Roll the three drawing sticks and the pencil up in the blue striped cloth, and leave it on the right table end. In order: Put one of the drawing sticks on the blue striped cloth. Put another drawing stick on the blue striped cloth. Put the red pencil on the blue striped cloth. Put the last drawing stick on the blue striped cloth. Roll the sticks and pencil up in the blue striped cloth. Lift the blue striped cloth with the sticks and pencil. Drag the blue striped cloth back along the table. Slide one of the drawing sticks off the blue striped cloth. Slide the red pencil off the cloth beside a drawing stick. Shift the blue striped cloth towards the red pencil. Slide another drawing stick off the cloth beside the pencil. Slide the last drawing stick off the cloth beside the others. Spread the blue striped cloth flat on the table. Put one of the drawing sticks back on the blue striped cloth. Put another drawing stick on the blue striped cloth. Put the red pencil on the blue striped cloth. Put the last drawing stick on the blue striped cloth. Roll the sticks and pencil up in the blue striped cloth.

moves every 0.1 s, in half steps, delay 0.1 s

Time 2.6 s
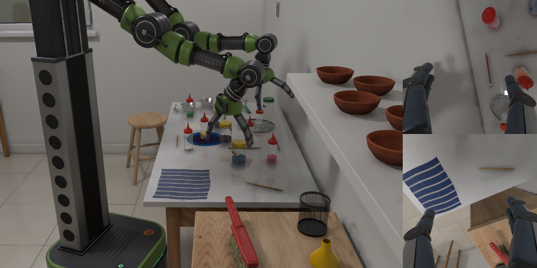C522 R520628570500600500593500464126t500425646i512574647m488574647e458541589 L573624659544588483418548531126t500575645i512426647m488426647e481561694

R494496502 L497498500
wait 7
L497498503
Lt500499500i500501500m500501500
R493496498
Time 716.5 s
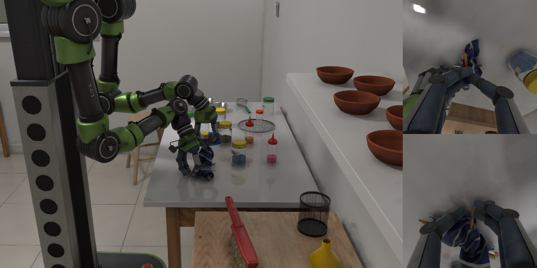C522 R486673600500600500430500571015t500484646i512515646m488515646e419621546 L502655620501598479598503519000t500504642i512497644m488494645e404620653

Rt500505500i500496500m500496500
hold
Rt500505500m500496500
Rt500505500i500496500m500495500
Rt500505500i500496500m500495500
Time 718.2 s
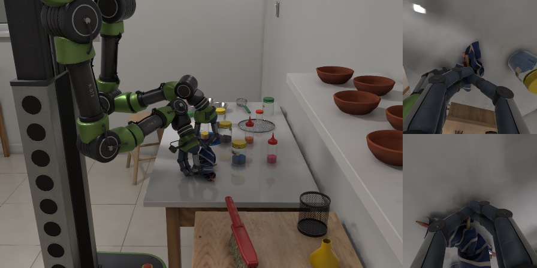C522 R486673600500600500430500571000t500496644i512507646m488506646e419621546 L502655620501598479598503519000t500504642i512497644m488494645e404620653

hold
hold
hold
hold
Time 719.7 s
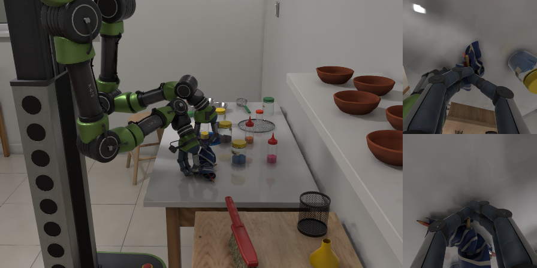C522 R486673600500600500430500571000t500497644i512507646m488506647e419621546 L502655620501598479598503519000t500504642i512497644m488494645e404620653

L501500502
L503500503
L504502505
L504502505503500500500
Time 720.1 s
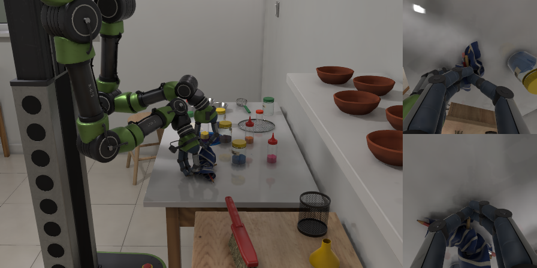C522 R486673600500600500430500571000t500497644i512507646m488506647e419621546 L502655620501598479598503519000t500504642i512497644m488494645e404620653

L504504505
L507504505
L508506506
L508506506503500500500
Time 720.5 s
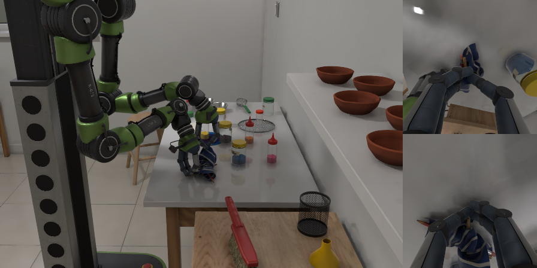C522 R486673600500600500430500571000t500497644i512507646m488506647e419621546 L503656621501598480598503519000t500504642i512497644m488494645e405620652

L508504506
L509504508
L509504508503502500500
L508506509
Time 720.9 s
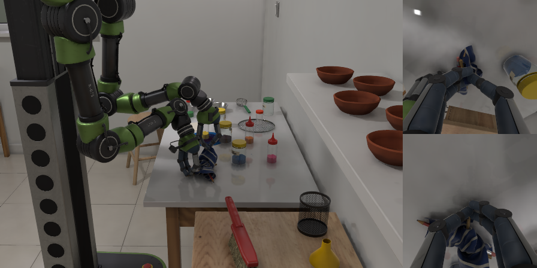C522 R486673600500600500430500571000t500497644i512507646m488506647e419621546 L505657623500598481598503519000t500504642i512497644m488494645e406620652

L509506508504500499500
L509506508
L509506508
L509506508503502500500
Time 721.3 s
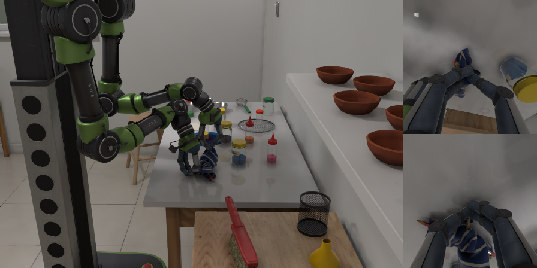C522 R486673600500600500430500571000t500497644i512507646m488506647e419621546 L507658624500599483598503519000t500504642i512497644m488494645e407620651

L509504508
L509504508
L508504509503500500500
L508504509
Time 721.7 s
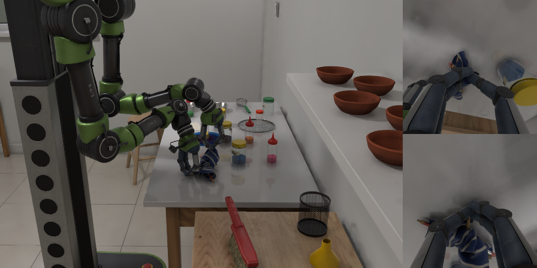C522 R486673600500600500430500571000t500497644i512507646m488506647e419621546 L508659626500599484598503518000t500504642i512497644m488494645e409621651

L508504509
L508504509502500499500
L506504511
L506504511503500500500
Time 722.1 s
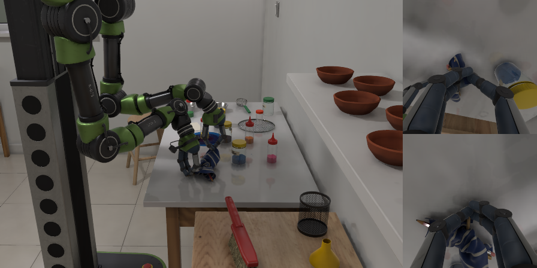C522 R486673600500600500430500571000t500497644i512507646m488506647e419621546 L510660628500599485598502518000t500504642i512497644m488494645e410621650

L506504511503500500500
L506504511
L506504511502500499500
L506504513502500499500
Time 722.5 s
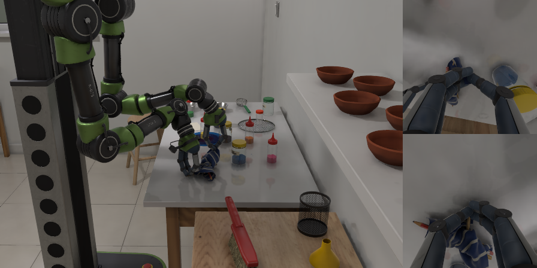C522 R486673600500600500430500571000t500497644i512507646m488506647e419621546 L511661630500599487598502518000t500504642i512497644m488494645e410621650

L506504513503500500500
L506502513503500500500
L506502511
L508502509
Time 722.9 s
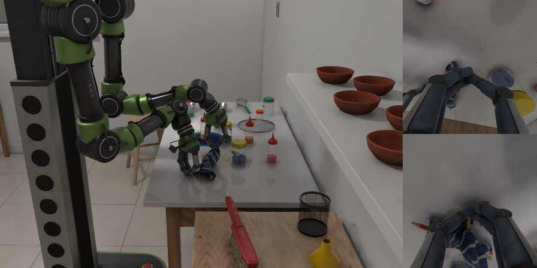C522 R486673600500600500430500571000t500497644i512507646m488506647e419621546 L512661632500599488598502518000t500504642i512497644m488494645e411621649

L508504509502500499500
L506502511
L505502512503500500500
L505502512503500500500
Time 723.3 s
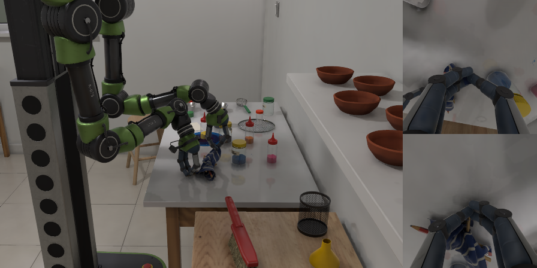C522 R486673600500600500430500571000t500497644i512506646m488506647e419621546 L513662634500599489598502518000t500504642i512497644m488494645e412621649

L506504511
L506504511
L506502511502500499500
L505502509
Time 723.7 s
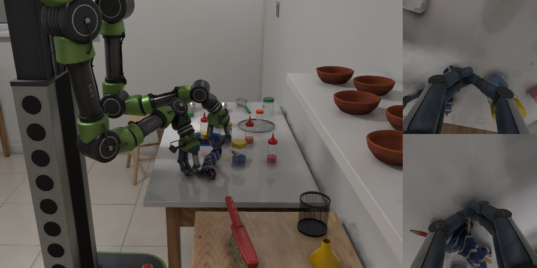C522 R486673600500600500430500571000t500497644i512506646m488506647e419621546 L514663636500599490598502518000t500504642i512497644m488494645e413621649

L505500509503500500500
Rt500504499i500497499m500495498 L505500509
L505500509
hold
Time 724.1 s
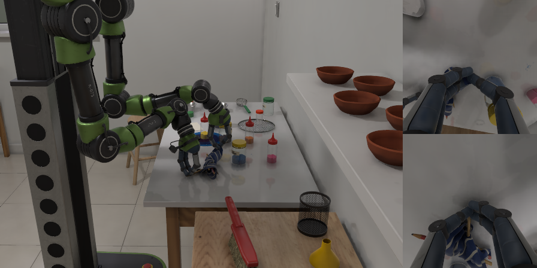C522 R487673600500600500430500571000t500497644i512506646m488506647e419621546 L515663638500600491598502518000t500504642i512497644m488494645e413621649

L501500504
L500500503
hold
hold
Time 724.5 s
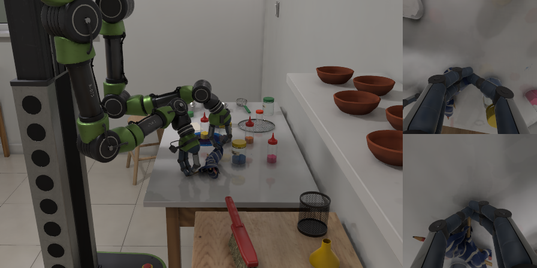C522 R487673600500600500430500571000t500497644i512506646m488506647e419621546 L516663639500600491598502518000t500504642i512497644m488494645e414621649

hold
hold
hold
hold
